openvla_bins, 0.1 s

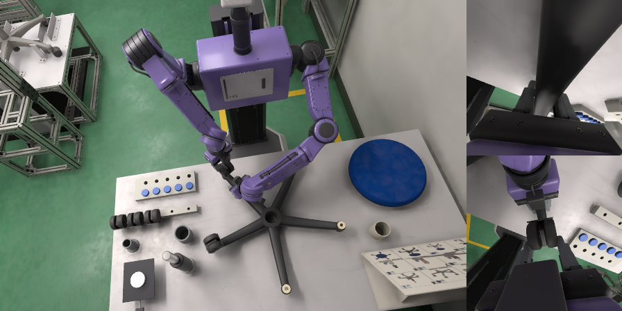R -46 29 1154, 9 44 89, -72 65 -25, 50. L 7 129 1265, -31 3 95, -71 66 -25, 36. Base. Camera 1211, -9 -45 -89

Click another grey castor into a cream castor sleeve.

128 129 130 128 128 128 108 128 128 128 128 128 128 71 128 128 128
